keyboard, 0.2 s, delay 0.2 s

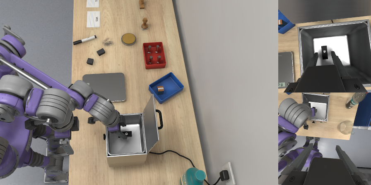R -180 859 288, 0 100 0, 9 0 -100, 80. L -14 1127 413, 32 95 3, 8 0 -100, 46. Camera 1272, 4 88 47, 100 -4 0

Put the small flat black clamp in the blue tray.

L> f12
